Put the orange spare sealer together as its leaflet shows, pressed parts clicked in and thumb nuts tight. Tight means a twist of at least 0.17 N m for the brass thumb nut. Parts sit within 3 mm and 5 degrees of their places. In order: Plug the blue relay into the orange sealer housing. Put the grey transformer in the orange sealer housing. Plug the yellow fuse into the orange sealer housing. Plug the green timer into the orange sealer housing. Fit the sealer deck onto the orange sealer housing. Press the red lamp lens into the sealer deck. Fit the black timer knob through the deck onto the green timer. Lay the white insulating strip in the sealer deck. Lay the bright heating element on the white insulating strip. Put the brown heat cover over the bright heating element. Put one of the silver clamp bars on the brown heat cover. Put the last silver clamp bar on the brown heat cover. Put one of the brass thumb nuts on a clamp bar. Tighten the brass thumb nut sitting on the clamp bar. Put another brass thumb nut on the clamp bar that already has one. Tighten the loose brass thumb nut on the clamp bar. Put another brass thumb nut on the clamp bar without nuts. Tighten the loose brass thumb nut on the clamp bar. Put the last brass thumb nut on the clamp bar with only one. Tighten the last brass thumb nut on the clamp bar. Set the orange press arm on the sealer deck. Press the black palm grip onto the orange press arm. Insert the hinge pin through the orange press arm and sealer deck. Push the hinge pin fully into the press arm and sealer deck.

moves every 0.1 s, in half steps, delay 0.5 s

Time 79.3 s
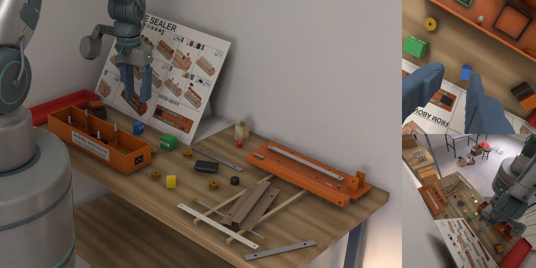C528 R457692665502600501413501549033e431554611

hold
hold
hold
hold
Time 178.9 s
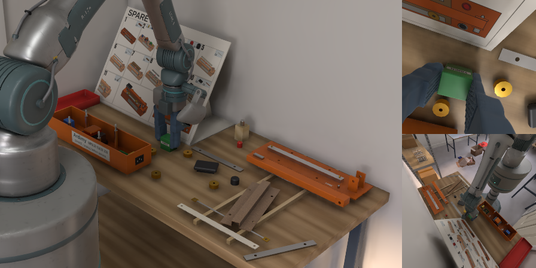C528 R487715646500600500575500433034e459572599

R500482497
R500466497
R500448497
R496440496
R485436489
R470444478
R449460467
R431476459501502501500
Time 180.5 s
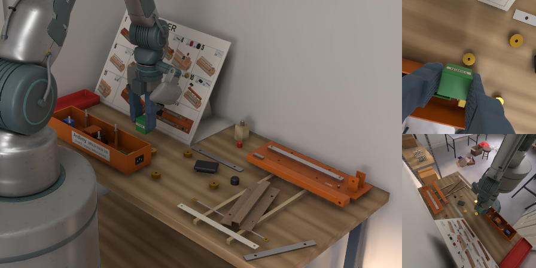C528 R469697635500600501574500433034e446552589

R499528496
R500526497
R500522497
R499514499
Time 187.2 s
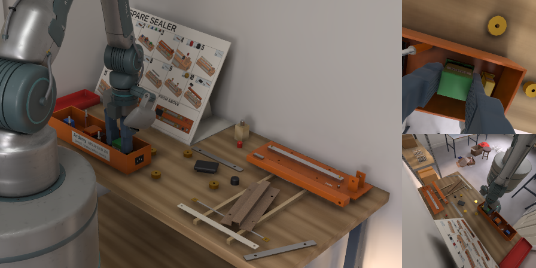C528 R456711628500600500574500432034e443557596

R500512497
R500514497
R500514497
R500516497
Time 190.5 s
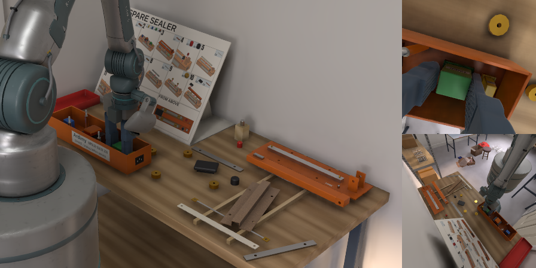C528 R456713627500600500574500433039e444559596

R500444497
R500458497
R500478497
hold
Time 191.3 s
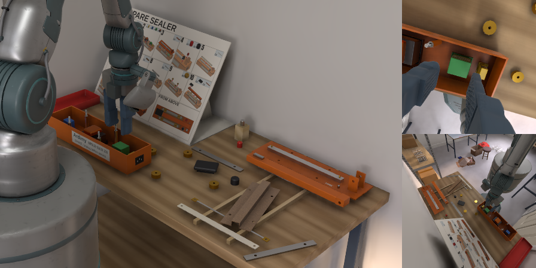C528 R456695627500600500574500433039e440546585

R577496477501536499496
R583496474501540498500
R582496474500542500500
R583496474500542500500
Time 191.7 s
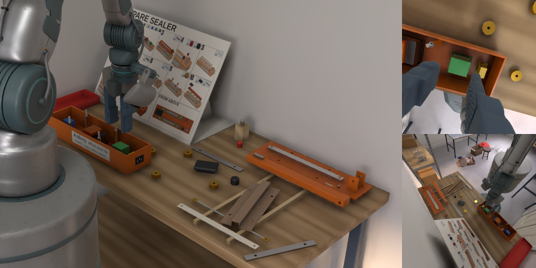C528 R458695627500600500571500429039e442547585

R584496475498540499500
R582496473499540497500
R582496474501540498500
R582496475501542498503
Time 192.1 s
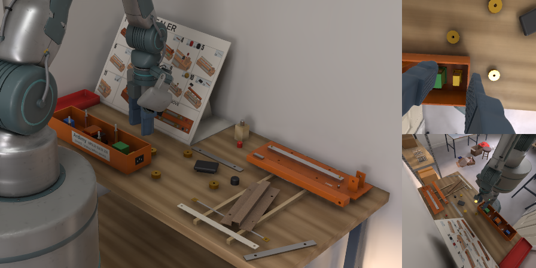C528 R472695623500600501553501415037e449547582

R584496476500542500497
R583498476500540500500
R583498473498540498496
R583498474500540498500
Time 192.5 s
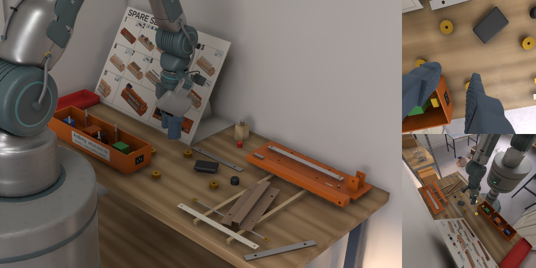C528 R489694618499600500526500404037e458549578

R582498473500540498500
R583496473500542498500
R582496475500542498500
R582496474500540500503
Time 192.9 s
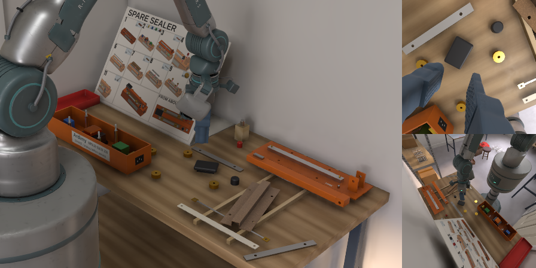C528 R509694613499600501493501400033e469553573

R584496477500540500497
R587500482499540498500
R590506489499536498500
R590516504499526498507
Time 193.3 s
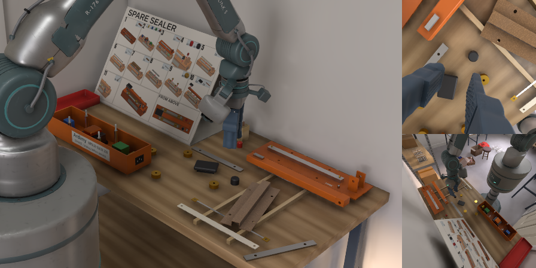C528 R526694607499600500464500407033e478558569

R586526522500518497500
R580536538
R571540545
R555532539
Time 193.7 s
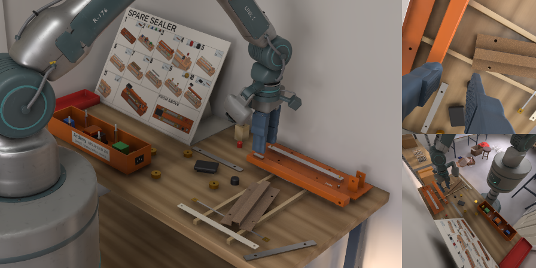C528 R544694603499600500439499421030e487566567

R537522529
R517508517
hold
hold
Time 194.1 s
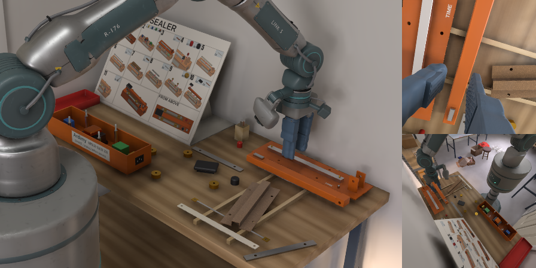C528 R560699607499600500430499428030e494578569

hold
hold
hold
hold
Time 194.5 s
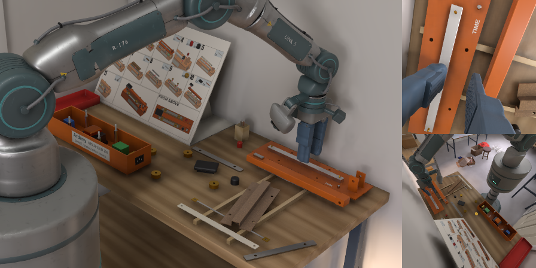C528 R569705613499600500430499428030e499591572

R496496501
hold
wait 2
R504506507
R512516516
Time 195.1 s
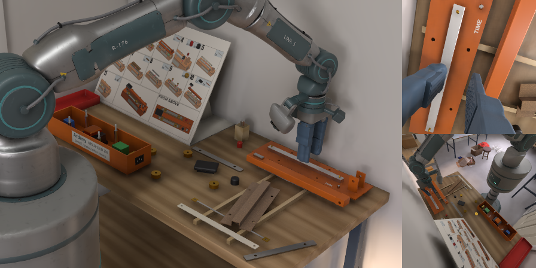C528 R569705613500600500431500428030e498591572

R519528523
R524530525
R515532519
R506528509
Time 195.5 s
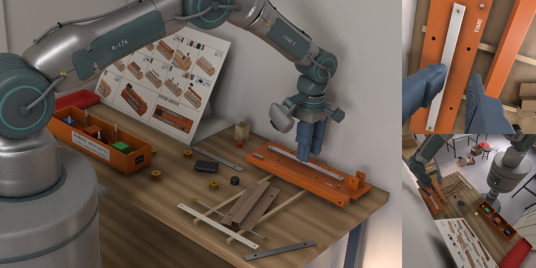C528 R569705614500600500431500428030e499591573

R500520500
R499512499
hold
hold
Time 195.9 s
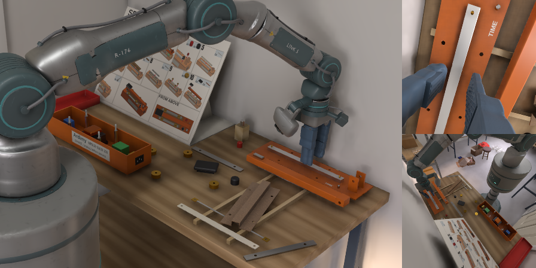C528 R574711619500600500431500428030e501604575

hold
R500498500500500500469
R501498501
hold
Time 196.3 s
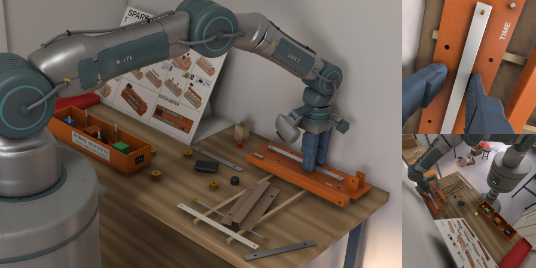C528 R574715619500600500431500428030e501607575

R499498501
hold
hold
hold
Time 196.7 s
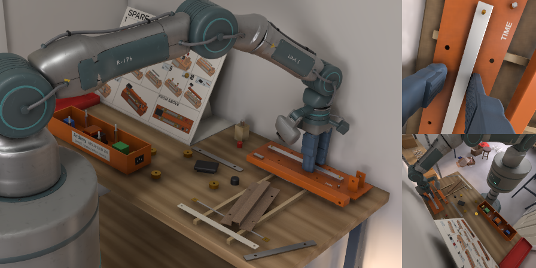C528 R575715619500600500431500428024e501608575

R494494497500500500512
R490488493500500500533
R486482488
R481482483500500500537
R478488480
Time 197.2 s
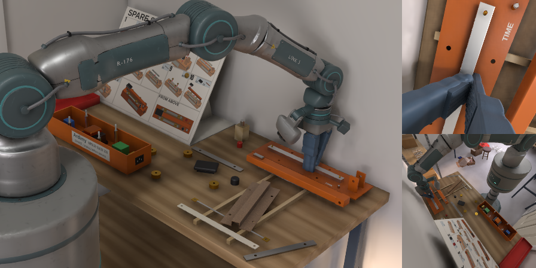C528 R575715620500600500431500428000e501608576

R476496476500500500512
R479502478
R481504483
R487510490
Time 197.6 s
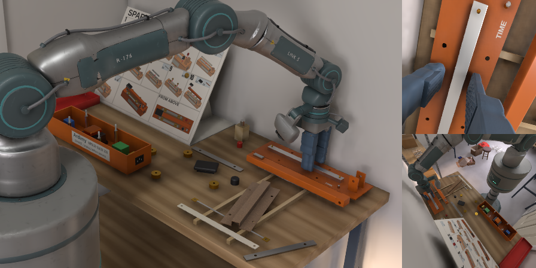C528 R573713618500600500431500428047e501602575

R493514496
R497514500
R497508500
R497502500
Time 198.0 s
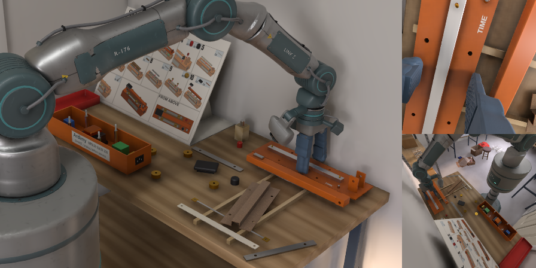C528 R569714613500600500431500428059e500596573

hold
hold
R501498501500500500497
R503498503500500500491
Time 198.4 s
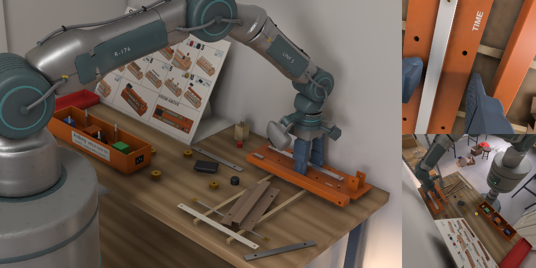C528 R568717613500600500431500428059e500598573

hold
hold
hold
R496502498500500500460
R496502498500500500490
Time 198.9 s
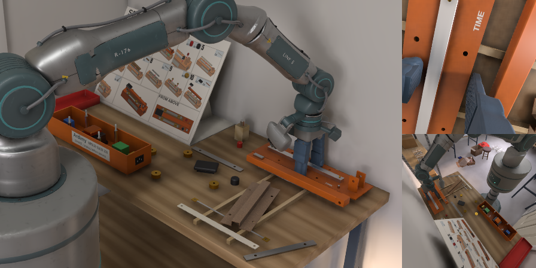C528 R569717613500600500431500428059e500599573

R496502498499500501490
R496502498499500501490
hold
hold
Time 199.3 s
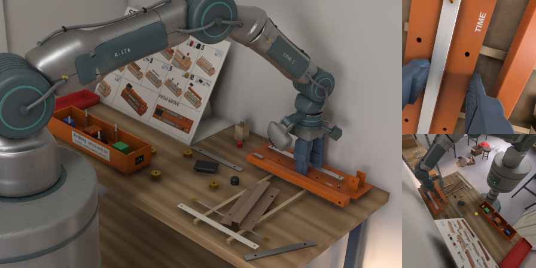C528 R569717613500600501431501428050e500598573

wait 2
R496498498
R496494498
R496486498
R496480498
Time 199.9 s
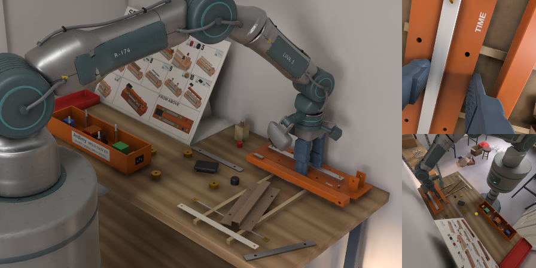C528 R569717613500600500431500428049e500598573

R497470500
R494464497
R494458497
R494458494501500499500
R496466496
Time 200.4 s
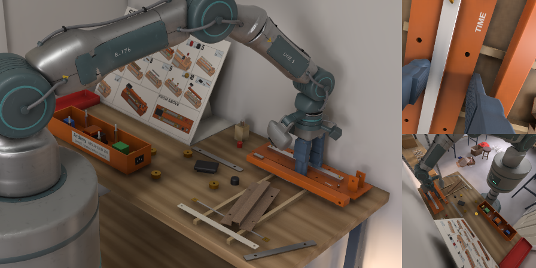C528 R569715613499600500431499428049e500597573

R497476497
R496488499
hold
R497494500
